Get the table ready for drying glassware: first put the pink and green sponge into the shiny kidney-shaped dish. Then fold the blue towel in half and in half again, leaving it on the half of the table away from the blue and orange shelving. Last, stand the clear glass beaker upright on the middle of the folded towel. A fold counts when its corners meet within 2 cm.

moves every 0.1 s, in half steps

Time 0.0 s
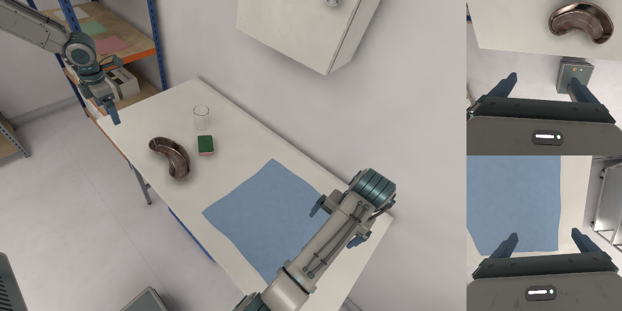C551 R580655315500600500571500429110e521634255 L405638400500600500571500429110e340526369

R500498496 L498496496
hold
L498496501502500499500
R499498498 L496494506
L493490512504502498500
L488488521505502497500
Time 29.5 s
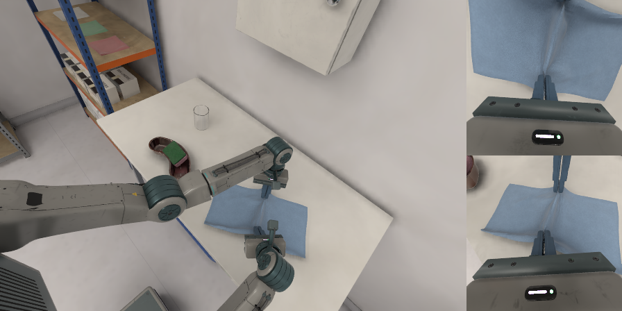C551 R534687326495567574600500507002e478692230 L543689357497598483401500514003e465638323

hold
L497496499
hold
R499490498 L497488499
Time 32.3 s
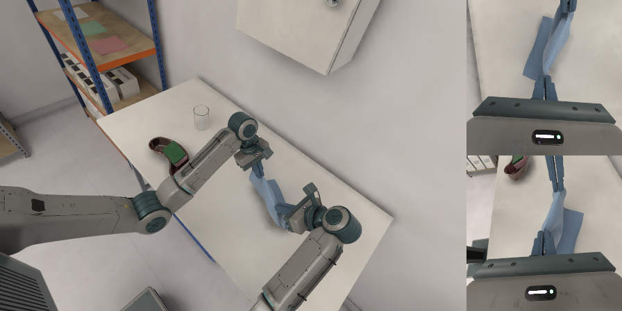C551 R545668335452569554575500567002e516668249 L534669365538591484421523443003e452657322

R406588461 L403588460495508507500
R408584462 L406584461497506508500
R414580464 L412578465499504507500
R419574466 L418572468502504508500
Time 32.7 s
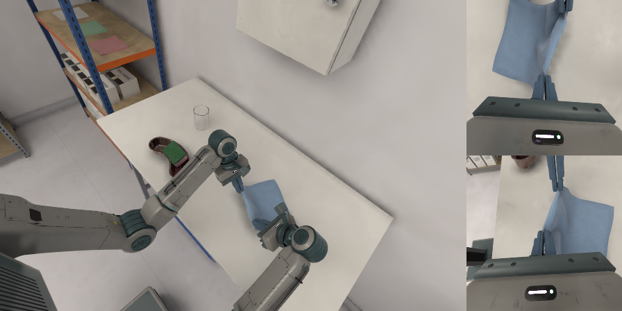C551 R530683329452569554575500567002e500681242 L518684358534592482418519446003e441672314

R425566469 L424564472502504508500
R432556473 L432556473502502508500
R442542477 L442542477503502505500
R453530481 L451530481
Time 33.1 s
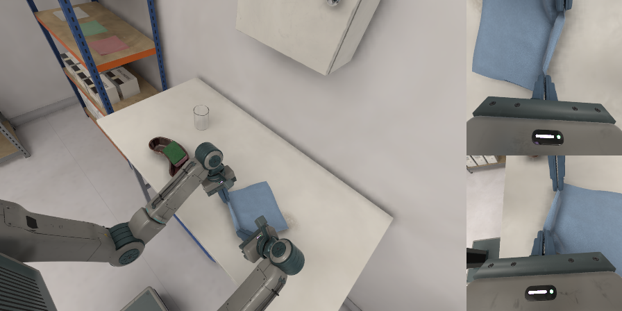C551 R518693324452569554575500567002e486688236 L507694354530594482417517447003e432680307

R472516487 L470514488
R486506494 L486506494501500502500
hold
L500498500
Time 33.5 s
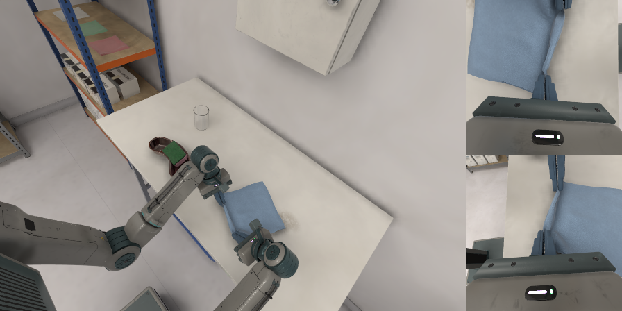C551 R516694323452569554575500567002e482690235 L504695353529594483416516448003e430682305

hold
hold
R502494499 L500494500499498498500
R516478506503500501500 L518478505493498490500
R536458514504500505500 L540456510487498482500
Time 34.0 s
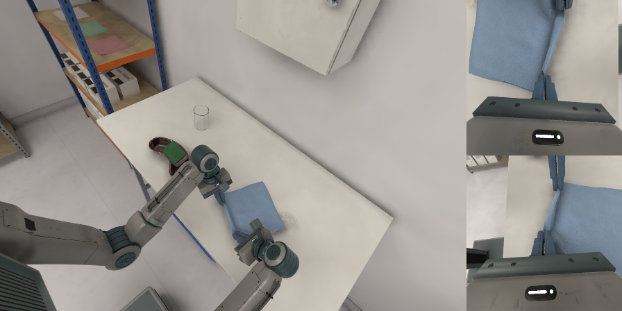C551 R517693323451569554574500567002e483689235 L505694353531594482417517447003e430682306

R560432522511500508500 L562432519483496479500
R577416530514500511500 L579416526486496480500
R585406533519500515500 L586408532497494490500
R586402532522500518500 L585406534508496498500
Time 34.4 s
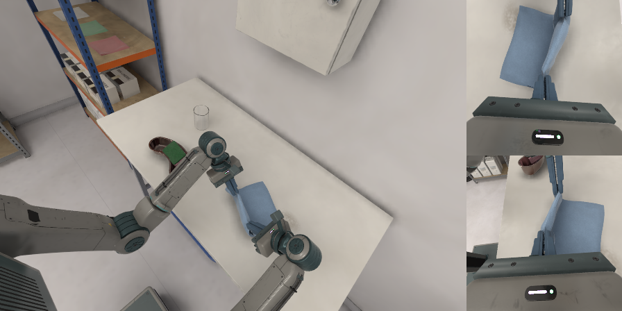C551 R529681328447562558574500567002e499684238 L517682358541588476420521444003e436675315

R588402531523500520500 L585406534516496506500
R590402530523500520500 L584406535520496508500
R592404534522500518500 L586406536516494506500
R590406534519500517500 L587408538512494501500
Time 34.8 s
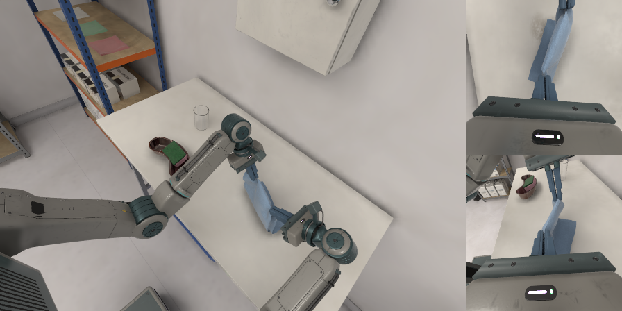C551 R545664334440547565574501567002e517673240 L533666364537592486421524444003e451659321

R589408537518502514500 L588408540509496500500
R586408536515502513500 L585410539509496500500
R577418532514502511500 L576418532510496502500
R564432522511500510500 L559434525510498502500
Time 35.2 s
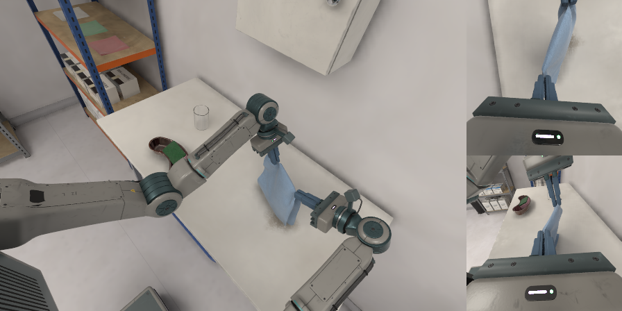C551 R561649341437535570574500567002e530659246 L548651371536593491422525443003e461639328

R537458513 L536458514507498501500
R516476506 L514478506
hold
hold
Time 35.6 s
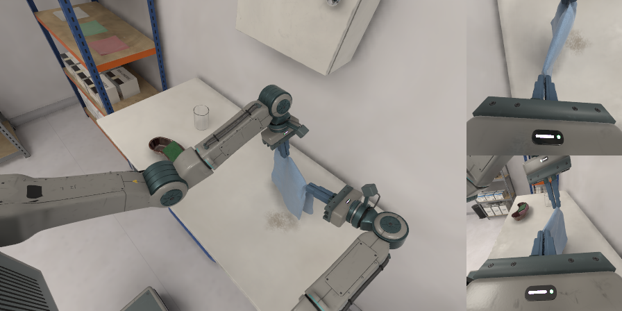C551 R566644343436531571574501567002e534653248 L553646373536593494422527444003e464631330

hold
hold
hold
hold
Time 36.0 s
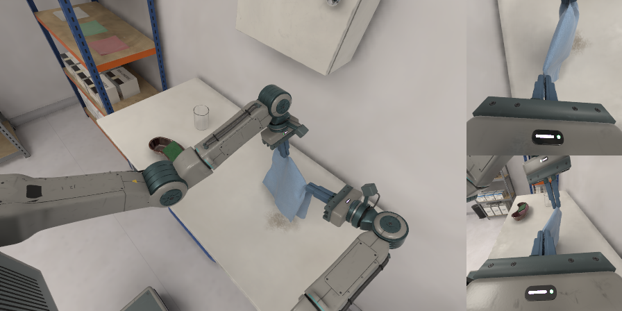C551 R566644343436531571574501567002e534653248 L553646373536593494422527444003e464631330

hold
hold
hold
hold
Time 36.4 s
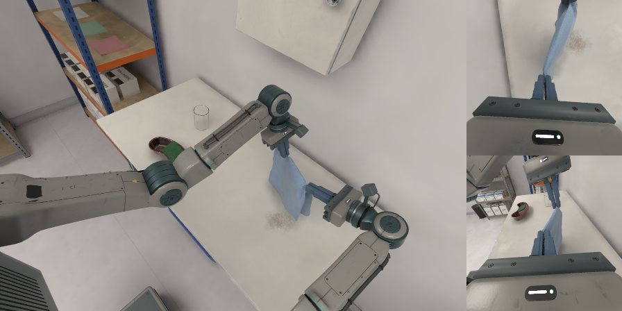C551 R566644343436531571574501567002e534653248 L553646373536593494422527444003e464631330

hold
hold
hold
L496496500
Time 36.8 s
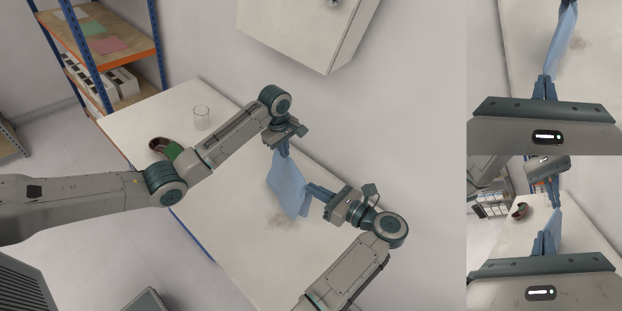C551 R566644343436531571574501567002e534653248 L553646373536593494422527444003e464631330

hold
hold
hold
hold
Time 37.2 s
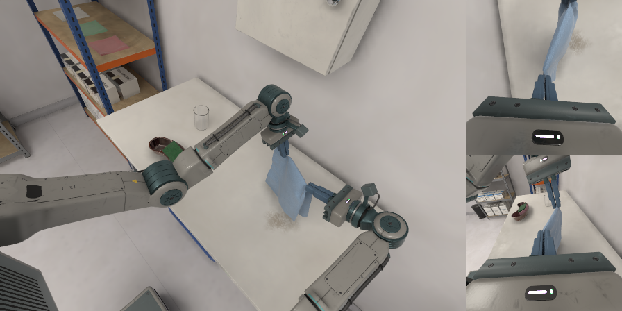C551 R566644343436531571574501567002e534653248 L553646373536593494422527444003e464631330

hold
hold
hold
hold
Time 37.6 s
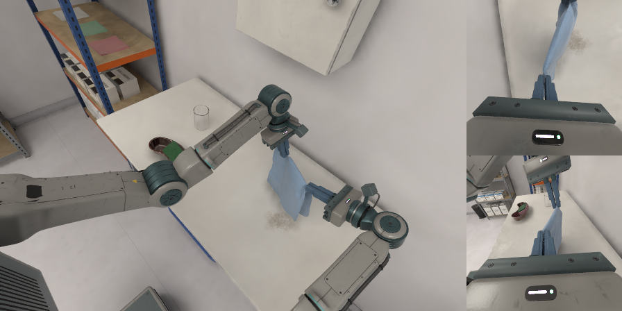C551 R566644343436531571574501567002e534653248 L553646373536593494422527444003e464631330

hold
hold
hold
hold
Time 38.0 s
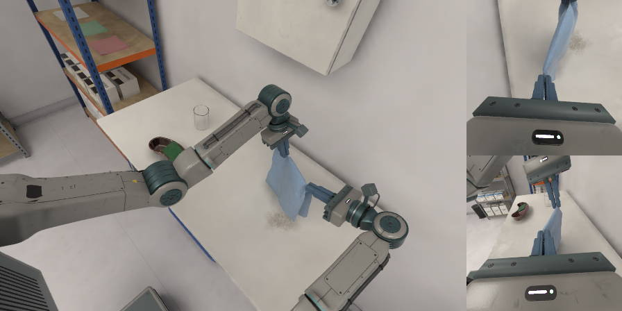C551 R566644343436531571574501567002e534653248 L553646373536593494422527444003e464631330

hold
hold
hold
hold
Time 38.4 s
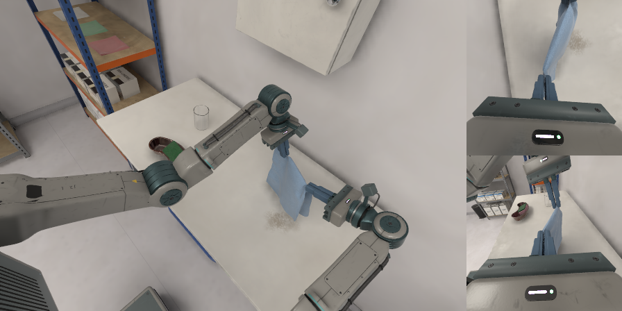C551 R566644343436531571574501567002e534653248 L553646373536593494422527444003e464631330

hold
hold
hold
hold
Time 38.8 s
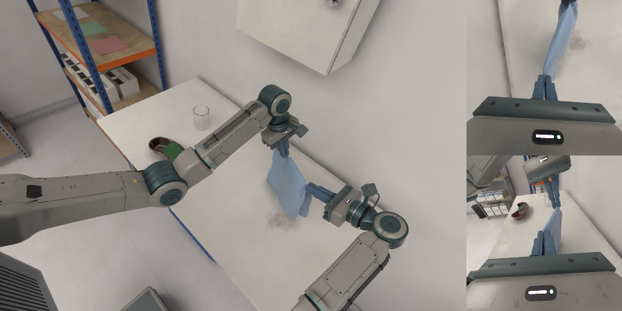C551 R566644343436531571574501567002e534653248 L553646373536593494422527444003e464631330

hold
hold
hold
R495500498 L495500498
R480514492 L480512492
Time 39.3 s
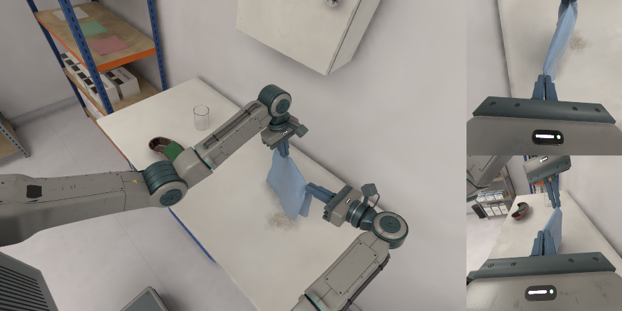C551 R566644343436531571574501567002e534653248 L553646373536593494422527444003e464631330

R464528486 L464528486497502499500
R451540481 L452540479495502498500
R446542480 L448544479
R443546479499500498500 L445546478496500497500
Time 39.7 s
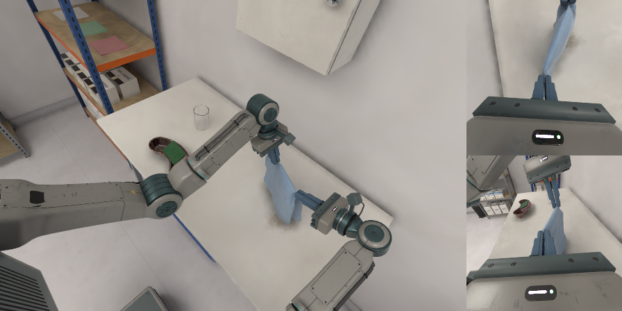C551 R558651339436531571574500567002e529661244 L546653370537593492422526444003e460642327

R443550479496500497500 L443550479497500499500
R435562476493500495500 L436562473496502500500
R426572471491498491500 L428572470494502501500
R418582468487498486500 L422582467489504501500
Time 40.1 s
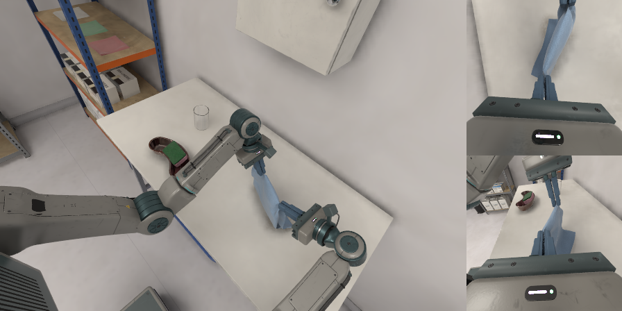C551 R547663335438536569575500567002e520672239 L535665365537592489421525444003e454656321

R415584467481498483500 L419584466487506500500
R415586470474500479500 L418584464483508502500
R419586470470500475500 L419582466484508503500
R427578473472500474500 L428574470489508505500
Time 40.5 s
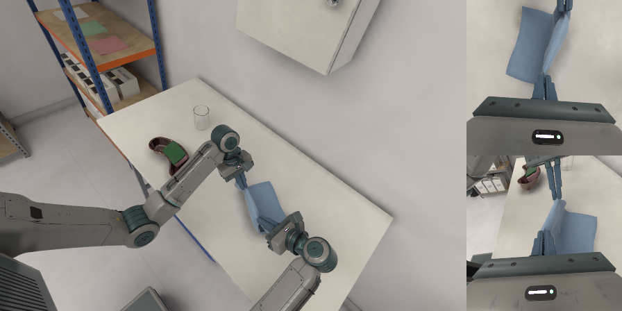C551 R533679330444554563575500566002e505682236 L521680359536591479419519445003e443669317

R438568477475498476500 L437566475496506506500
R448556480481498483500 L448556480502502508500
R456550481485500487500 L455548484506500508500
R461544483489500492500 L460544486509498509500
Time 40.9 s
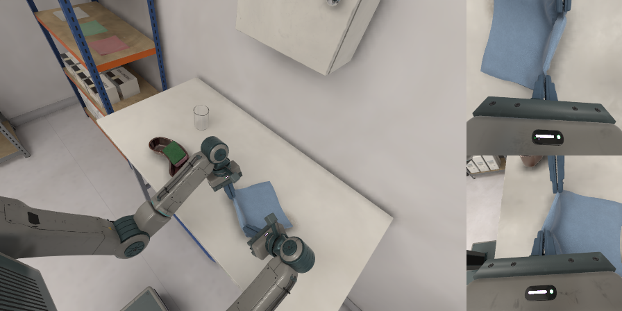C551 R524689326450567556575500567002e493686236 L512690356531593480417516447003e435677311

R466540485492500493500 L465538488511500508500
R477526489 L476524492
hold
R495502498 L496502500
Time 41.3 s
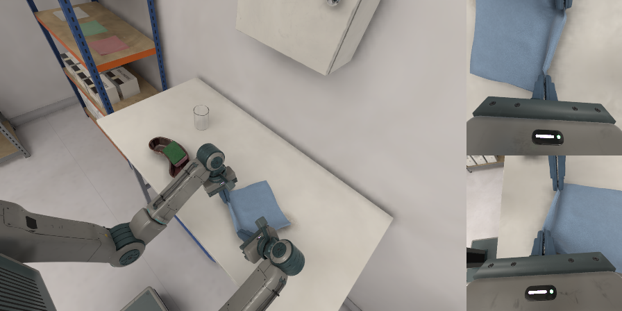C551 R520694325452569554575500567002e487688236 L508694354528594483416516448003e433680307

hold
hold
hold
R497496499500500500522 L496496497502498499521
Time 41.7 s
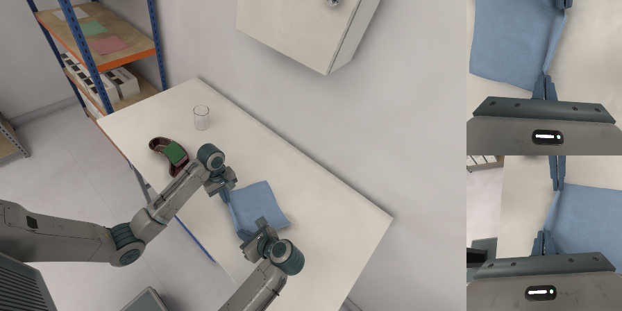C551 R520694325452569554574500567002e487688236 L508695355528594483416516448003e433680307

hold
hold
hold
hold
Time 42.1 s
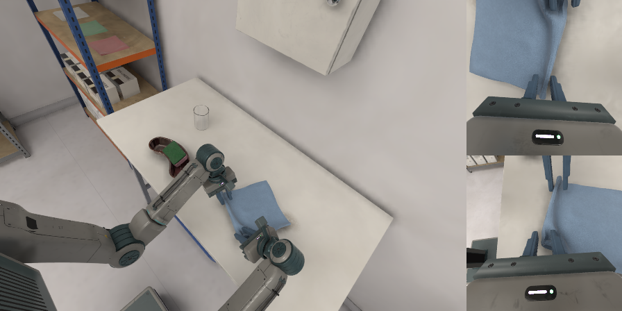C551 R520694325452569554575500567024e487688236 L508695355529594484417517447024e433680306

hold
R501488497 L498490501497500499500
R505460491 L495470504494494492500
R513430481 L494450510490486485500
R523414456 L491444513486476480500
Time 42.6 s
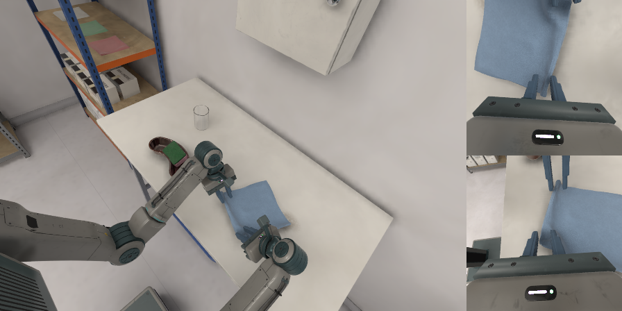C551 R521688324452569554575500567024e489688236 L508691355533593483419518444024e432680308

R533418431 L491446518484468477500
R543432406499500498500 L490446525482464477500
R550446392 L484440536483464479529
R551456384 L476426556484468481500
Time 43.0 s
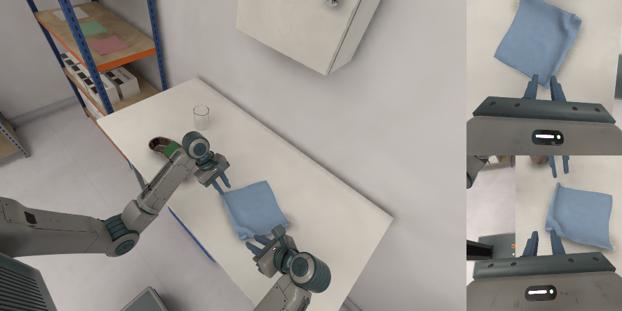C551 R528676309453570554575500566024e502687226 L506681360549586482435522427024e425682315

R548460388498500501500 L465416575486472485540
R541464400 L458414589486474489540
R532470423497498499500 L452418599488476493540
R518482454 L448432605487478495540
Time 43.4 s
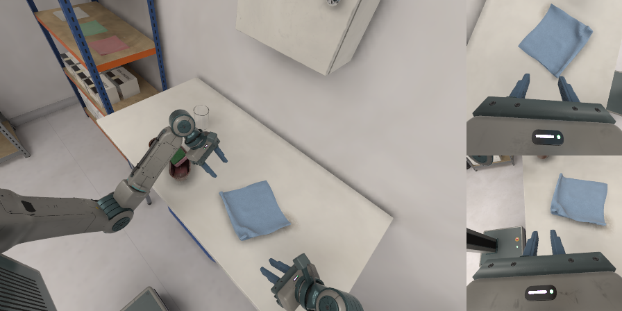C551 R537670292453570553575500566024e515684206 L500667374558580484450519416064e416678333

L447444610487478495540
R500496496500500500500 L445458616487476495540
L442470619487476495540
L442480619488474494532
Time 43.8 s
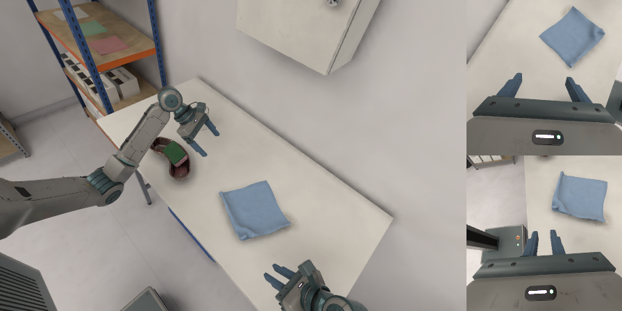C551 R538669289453571552574500567024e518683203 L490660394562578486463513408100e405670350

L442486619489474492500
L442496619489472490500
L443504621489472487500
L444512623491472486500
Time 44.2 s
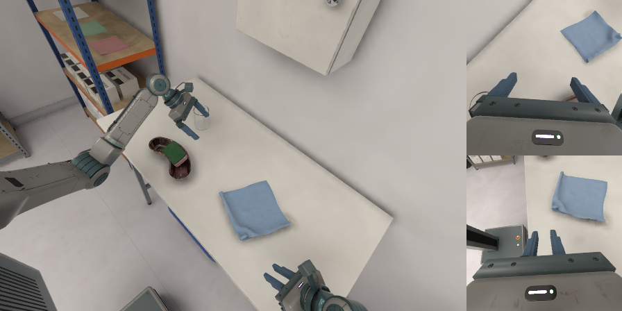C551 R538669289453571553574500567024e518683203 L480659415568573491479508403110e392663360

L445522620493474486500
L446530617493474486500
L447540612493474486500
L448546609494476487500
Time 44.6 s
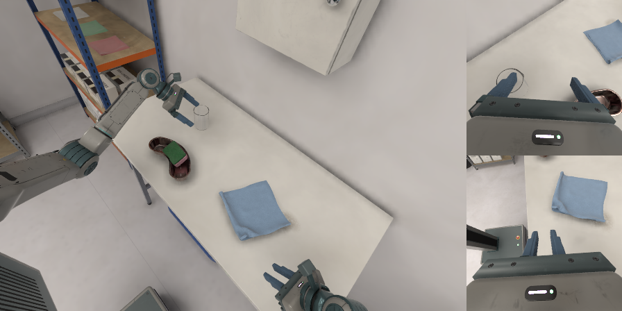C551 R538669289453571553574500567024e517683203 L471664437575567498495504400110e384658365

L450552604495478489500
L457550590496482491500
L467542569497484495500
L482526537
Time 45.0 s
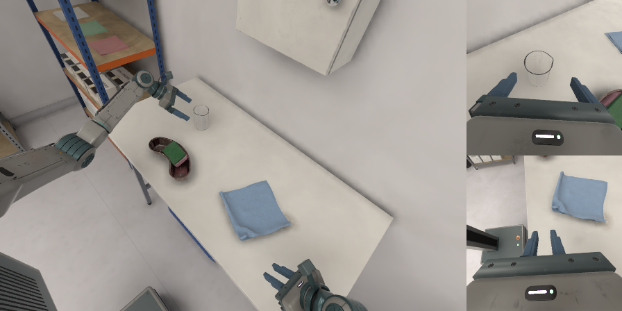C551 R538669290453571552574500567024e517683203 L463673453578562505506500400110e382653369

hold
hold
L500496496502500499500
hold
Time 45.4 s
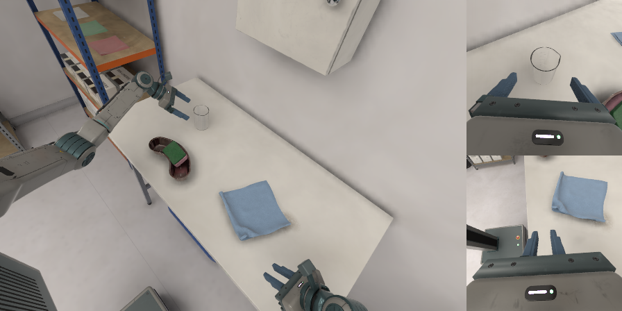C551 R538669289453571552574500567024e517683203 L462674455578562507508500400110e383653369

hold
hold
hold
R500498496
R502498495 L502494495
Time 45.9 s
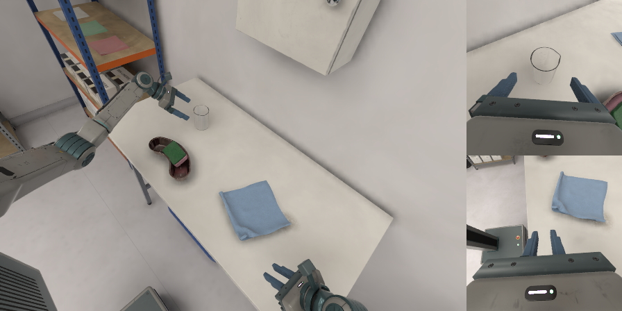C551 R538669289453571552574500567024e518683203 L462674455579561507508500400110e382653369

hold
hold
hold
L518510500
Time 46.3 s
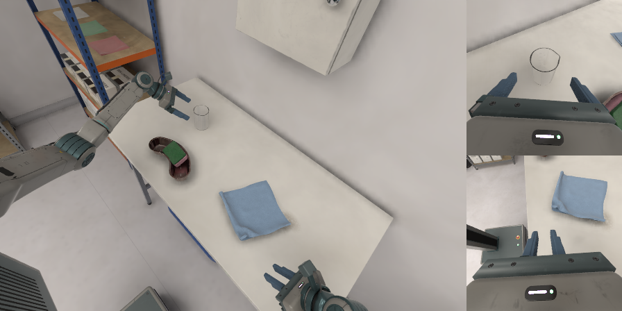C551 R538669289453571552574500567024e518683203 L462674455579561507508500400110e383653369

L537524502
L553534503
L555536503
L554536501
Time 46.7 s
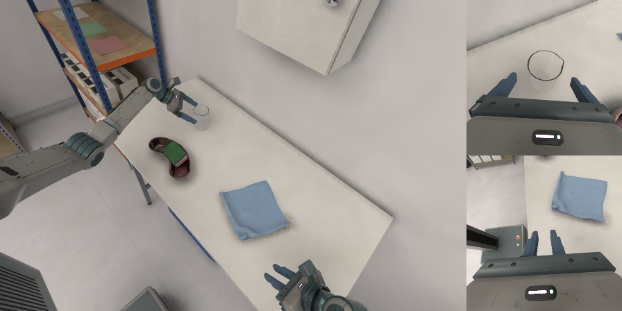C551 R538669289453571552574500567024e518682203 L471681456579561507508500400110e390652369

L547534502
L542532500
L538526500
L526516499
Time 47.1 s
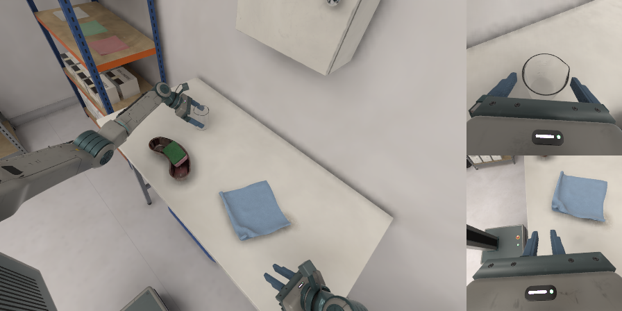C551 R538669289453571552574500567024e518683203 L479687457579561507508500400110e399649370

hold
L503500496
L498496496500500500496
L496496497
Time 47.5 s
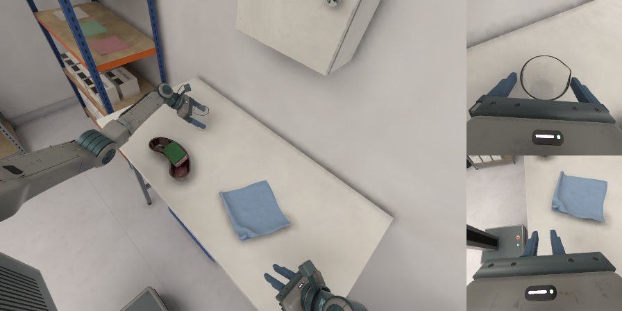C551 R538669289453571553574500567024e518683203 L480687457579561507508500400110e401648370

hold
hold
L499496498500500500496
hold
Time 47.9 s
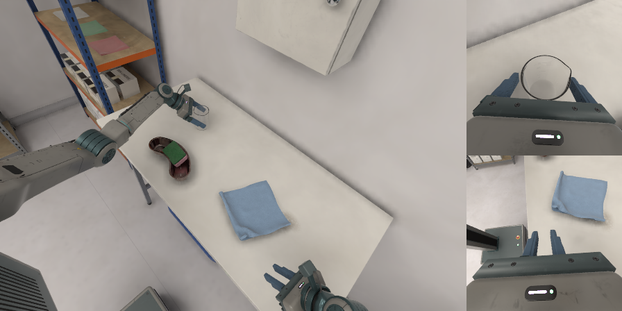C551 R538669289453571552574500567024e518683203 L480687457579561506508500400102e401648370

L498496496500500500496
hold
L498496496500500500496
hold
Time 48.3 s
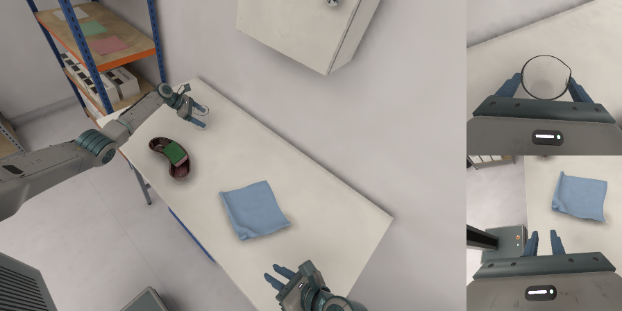C551 R538669289453571552574500567024e518683203 L479687457579562506508500400094e401648370

L499496498500500500496
hold
L500496496500500500496
L500496496
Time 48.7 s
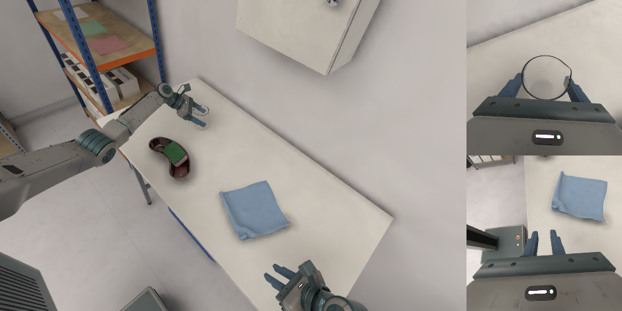C551 R538669289453571552574500567024e518683203 L480687457579562506508500400086e401648370

L498496496500500500496
hold
L498496496500500500496
hold
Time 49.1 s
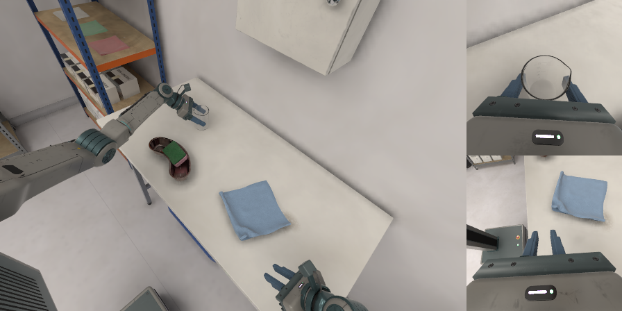C551 R538669289453571552574500567024e518683203 L480687457579562506508500400078e401648370

L498496496500500500496
hold
L499496498502500499496
hold
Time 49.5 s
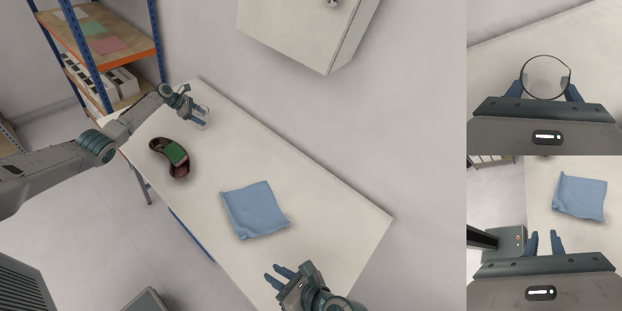C551 R538669289453571552574500567024e518683203 L480687457579561506508500400070e401648370

L499496498500500500496
hold
L500494496500500500496
L500484496
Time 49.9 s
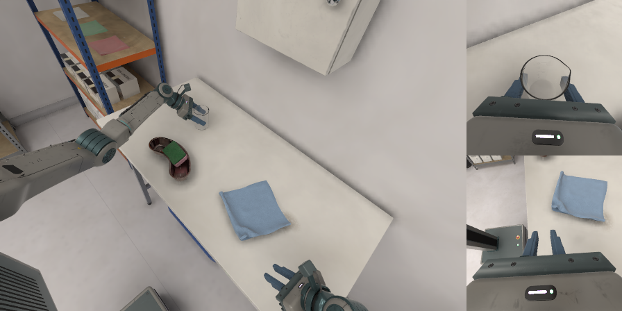C551 R538669289453571552574500567024e518683203 L480687457579562506508500400070e401648370

L498470496
L496446497500500500505
L498432496
L498444496
